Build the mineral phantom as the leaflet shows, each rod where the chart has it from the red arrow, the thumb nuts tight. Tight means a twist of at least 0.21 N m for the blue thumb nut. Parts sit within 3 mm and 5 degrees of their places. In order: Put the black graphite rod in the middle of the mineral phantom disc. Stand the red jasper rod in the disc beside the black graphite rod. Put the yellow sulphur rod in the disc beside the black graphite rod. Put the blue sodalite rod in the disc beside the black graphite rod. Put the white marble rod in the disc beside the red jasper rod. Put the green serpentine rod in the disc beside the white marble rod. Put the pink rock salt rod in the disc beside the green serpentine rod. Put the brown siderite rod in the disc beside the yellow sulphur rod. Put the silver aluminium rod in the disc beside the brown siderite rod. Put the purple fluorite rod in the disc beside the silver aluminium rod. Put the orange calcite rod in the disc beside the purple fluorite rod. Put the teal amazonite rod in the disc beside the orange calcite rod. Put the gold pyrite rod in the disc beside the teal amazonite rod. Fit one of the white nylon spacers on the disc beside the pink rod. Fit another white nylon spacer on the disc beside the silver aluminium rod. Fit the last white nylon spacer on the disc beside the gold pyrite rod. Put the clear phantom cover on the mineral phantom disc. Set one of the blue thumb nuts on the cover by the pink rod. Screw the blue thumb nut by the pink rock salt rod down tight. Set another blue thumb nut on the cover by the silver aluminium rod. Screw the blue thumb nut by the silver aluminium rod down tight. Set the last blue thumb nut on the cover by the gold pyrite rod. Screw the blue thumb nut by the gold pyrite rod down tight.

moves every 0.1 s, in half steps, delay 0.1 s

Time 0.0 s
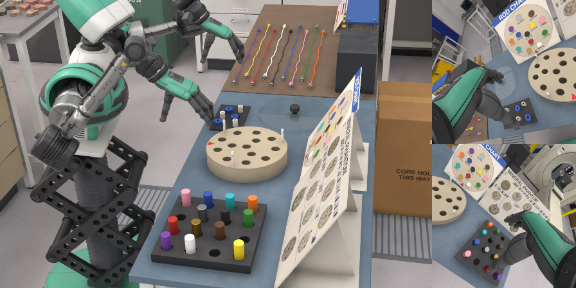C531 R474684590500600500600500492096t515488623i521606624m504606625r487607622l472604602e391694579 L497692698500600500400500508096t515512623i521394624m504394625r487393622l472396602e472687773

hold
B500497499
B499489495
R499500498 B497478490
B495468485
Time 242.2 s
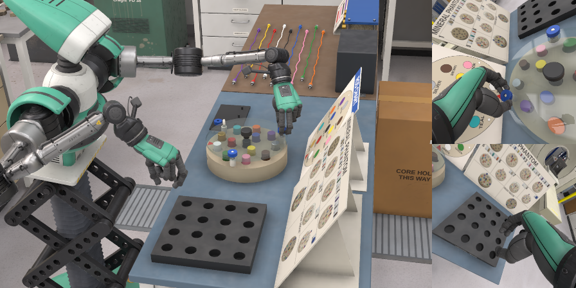C531 R460713564500600500598500480031t515524624i523570625m506570625r490540566l478539559e361695542 L541734659500600500486500599020t516470624i524436625m506436625r490459557l478458551e470704724

L497498497500502500500t500501500i500499500m500499500
L500500498500462500500t500501500i500498500m500498500
L498500500500434500500t500500499i500497500m500497500
L498500500500418498500t500501499i500496500m500497500e493526584
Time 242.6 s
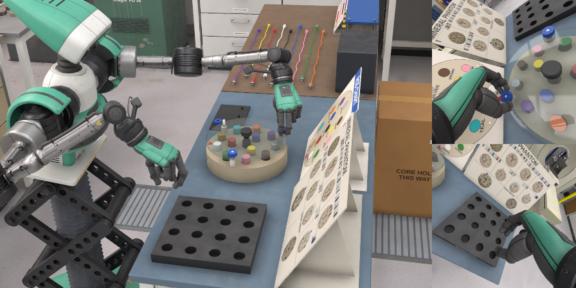C531 R460713564500600500598500480031t515524624i523570625m506570625r490540566l478539559e361695542 L541734658500600500480500598024t515474624i524434625m506434625r490458557l478458551e470703721

L498500499500406498500i500498500m500497500
L498500499500394500500t501501500e493516539
L498500499500384500500t500502500i500499500r500501502l500501501
L500498500500380500500r500501504l501503503
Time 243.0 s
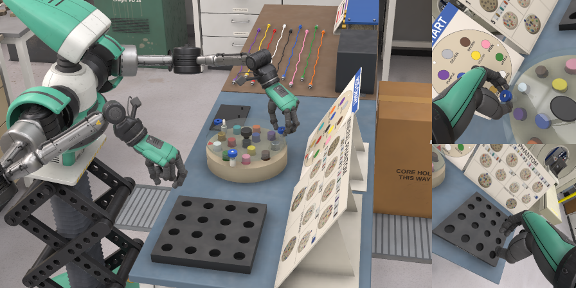C531 R460713564500600500598500480031t515524624i523570625m506570625r490540566l478539559e361695542 L541734658500600501424499565028t515475624i524432625m506431625r490459557l478458551e468707734

L501498498500378500500t500502500i500498500m500499500l500501503
L502498500500378500500t500498501i500502501m501502501r500500508l501502507
L502498500502378500500t500497501i500504501m501504501
L500498500502400500500
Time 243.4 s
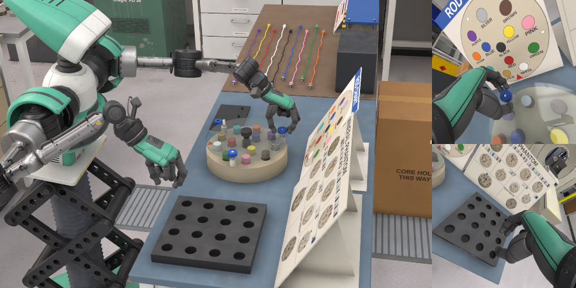C531 R460713564500600500598500480031t515524624i523570625m506570625r490540566l478539559e361695542 L541734658500600499401500488029t515475624i524431626m506431625r490460563l479461557e469706727

L498498499502480500500t500495500i500506500m500506500e500490482
L499500502502562501500t500495500m500501499
L499500504502610501500t500496499i499504499m500504498
L497500503500620500500t500490497i499506498m500506497r500500497l500500498
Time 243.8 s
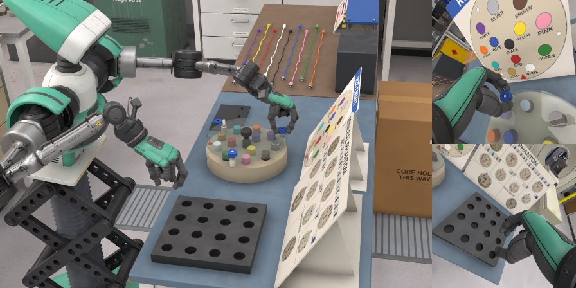C531 R460713564500600500598500480031t515524624i523570625m506570625r490540566l478539559e361695542 L541734658500600500401500487022t516472625i524436626m507434626r490460566l479461559e469705722

L499500502498622500500t500485495i498508497m499509497
L500498502498622500500r500500497l501500497e494508536
L500498502498620500500t499485496i498509497m499510497r500500497l501499497
L500498502498614500500t499484495i499509497r500500497
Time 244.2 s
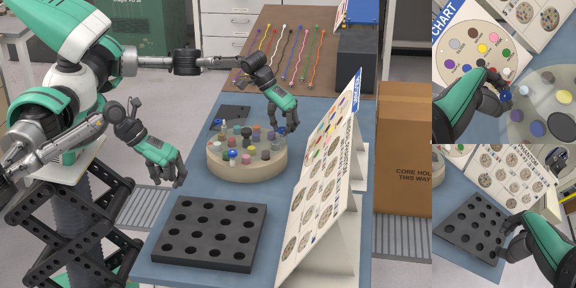C531 R460713564500600500598500480031t515524624i523570625m506570625r490540566l478539559e361695542 L541734658500600501424499564020t517471624i523437625m506435625r490460563l479461557e468708734

L500498500498602500500t499483495r500500497l500500498
L502498500498590500500t499484495r500500497l500500498
L502498500498578500500t499487496i499506498m500507497
L500498500498552500500t499495499i499502500m500502500r500499500l500499500
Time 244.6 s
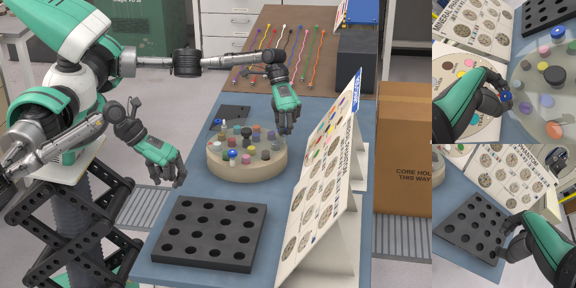C531 R460713564500600500598500480031t515524624i523570625m506570625r490540566l478539559e361695542 L541734658500600501480499598019t517471624i524438625m506436625r490460559l479460554e469706725

L500500500498520500500t499500500i500499500m500499500r500500502l500500501
L500500500500476500500t499501500i500499500m500498500
L500500500500442500500t499501500i500498500m500498500
L498500500500424500500t499501500i500497500m500497500e494532581
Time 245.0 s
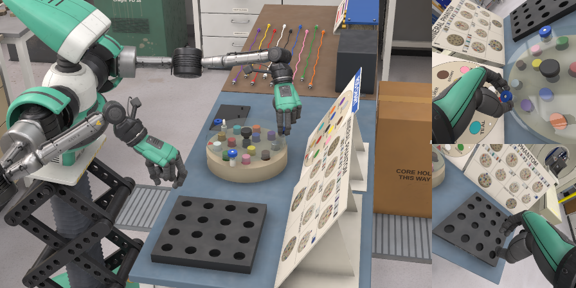C531 R460713564500600500598500480031t515524624i523570625m506570625r490540566l478539559e361695542 L541734658500600501484500599023t517473625i524436625m506434625r491460561l479460554e470703720

L500500500500410500500t500504500i500494500m500496500l501500501
L500500498498396500500t499504500i500494500r500500502l500500502
L497500497498386500500t499503500i500496500r500500503
L498498499498380500500m501499500r499499503l500500502
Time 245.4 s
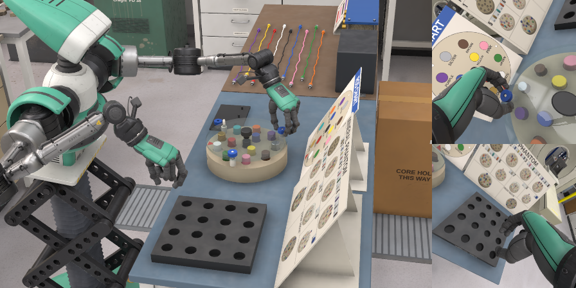C531 R460713564500600500598500480031t515524624i523570625m506570625r490540566l478539559e361695542 L541735658500600500428500569032t516477625i524430625m506430626r491460562l479460556e468708734

L500496498500378500500r500500502l500500502
L500498498500378500500t499497500i500502500m501502500r500500503l500501503
L500498498500378500500t499494500i500505500m500506500e508476410
L500498498502382500500i500505500
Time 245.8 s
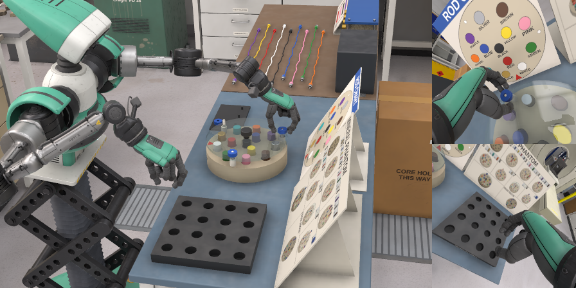C531 R460713564500600500598500480031t515524624i523570625m506570625r490540566l478539559e361695542 L541735658500600499400500494031t515476625i524430625m507430626r490460565l478461559e469706728

L498496500502416500500t500495500i500506500m500506500
L496500499502460501500t501497499i499502499m500502499
Lt502487496i499506498m500507497r500500498l501499498
Lt502479493i498509497m499511495r500500497
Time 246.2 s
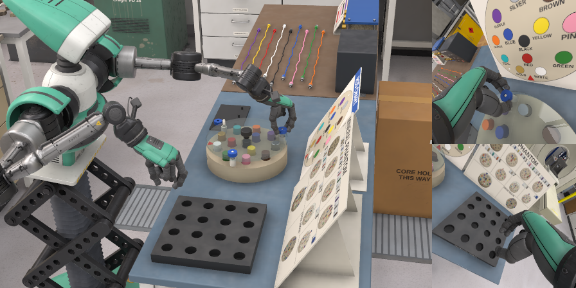C531 R460713564500600500598500480031t515524624i523570625m506570625r490540566l478539559e361695542 L541734658500600500414500448022t515472624i524434625m507434626r490460566l478461559e469703714

L498498500t502485495i499507498m499508496l501499497
L498498500500516500500i499507498m499509497r500500497
L500498500500560500500t501486496m500508497r500500497l500500498
L500498500500600500500i499508498l500500498e502516594
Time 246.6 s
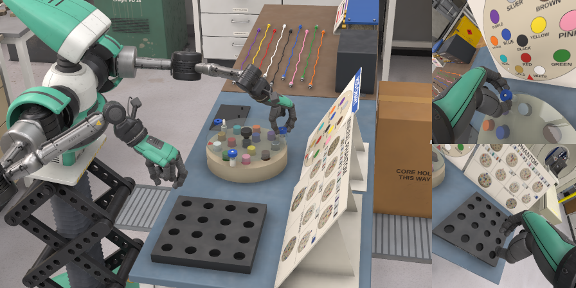C531 R460713564500600500598500480031t515524624i523570625m506570625r490540566l478539559e361695542 L541735658500600500411500455020t515470624i524435625m506435625r490460563l479460556e469703714

L500498500500618500500r500500497l500500498
L498498500498620500500t501483495m500509497l500499498
L498498500499622502500t501481494i498509497m500510496r500500497l500499498
L498498499498622500500t501480493i498510497l500499498
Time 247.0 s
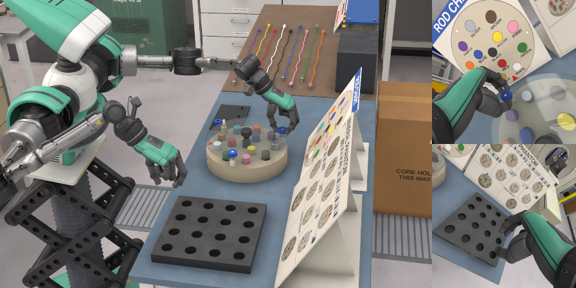C531 R460713564500600500598500480031t515524624i523570625m506570625r490540566l478539559e361695542 L541735658500600501405500532020t515470624i524435625m506435625r491460560l479460554e469706731

L500498498498618500500t501481494r499499498l500499498
L500498498498612500500t501482494i499509497r499499498
L500498498498600500500l500499499
L500498498498586499500i499508498r500499499
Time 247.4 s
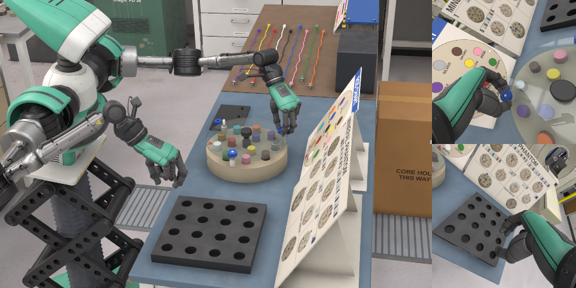C531 R460713564500600500598500480031t515524624i523570625m506570625r490540566l478539559e361695542 L541735659500600501456499590019t515470624i524436625m506435625r490459557l478458552e469708731

L498498499500572498500t500487497i499505499m500506498
L498498499500544500500t500496499i499501500m500502500
L498498499500512500500t500501500i500499500m500499500r500501501
L500498498502470500500i500498500m500498500
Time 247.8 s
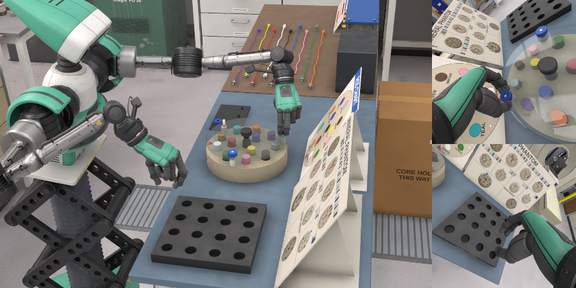C531 R460713564500600500598500480031t515524624i523570625m506570625r490540566l478539559e361695542 L541735658500600500496500600021t514472624i524436625m506436625r490458557l478458551e470702718

L498500500502440500500t501500500i500497500m500497500e498534579
L498500500500422500500t501500500i500497500m500497500
L496500501500408500500t501502500i500497500m500496500
L498500499500394500500
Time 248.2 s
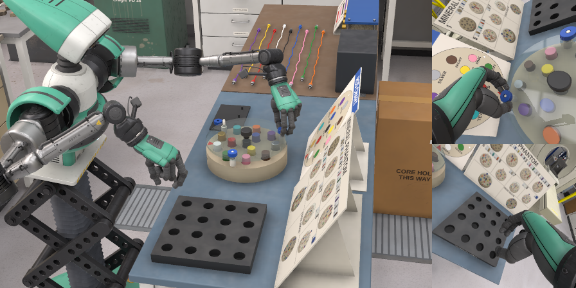C531 R460713564500600500598500480031t515524624i523570625m506570625r490540566l478539559e361695542 L541735658500600500456500590026t515474624i524433625m506432625r490459557l478458551e469706729

L500500498500384500500r500500502l500501501
L500500498500380500500i500499500l501503503
L500498500500380500500t500501500i500499500r500499505l500502503e507480461
L502498500500380498500t501497500i500501501m500502500r500500507l501502507
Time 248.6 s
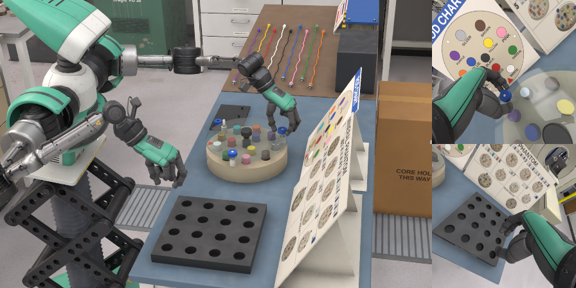C531 R460713564500600500598500480031t515524624i523570625m506570625r490540566l478539559e361695542 L540735658499600500405499533030t514476624i524431625m506430625r490459559l479460553e468707734

L502498500502378500500t501495500i500503501m500505500
L500498498502388500500i500504500r500501504
L500498500502460500500t500495500i500506500m500505500
L500498502502548500500t500496499i499503499m500503499e500502545
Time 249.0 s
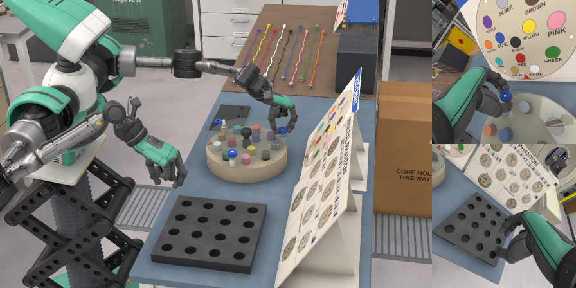C531 R460713564500600500598500480031t515524624i523570625m506570625r490540566l478539559e361695542 L541734658500600499409500458024t515472624i524434626m506433626r490460566l479461559e469703718

L499500504502606501500t501486496i499507498m500508497r500500498l500499498
L497498505502620501500t502477491i498510496m499511495r500500497
L499498502500622502500t500478492l501500497
L500498502498622500500i499511497m499512496r500500497l501500497
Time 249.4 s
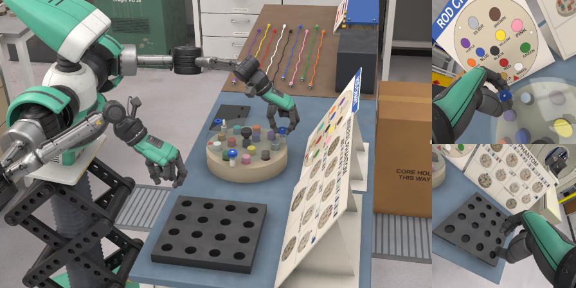C531 R460713564500600500598500480031t515524624i523570625m506570625r490540566l478539559e361695542 L541735658500600501403499524019t518469624i524436625m506434625r490460564l479460558e469705730

L500498502498620500500t498481493m500511496r500500497
L501498504498616500500i499509497r500500497l500500498
L502498501498606500500t498482494i498508498m501510496r500500497l500500498
L502498500498592500500t497483495i498507498m500509497l500500498
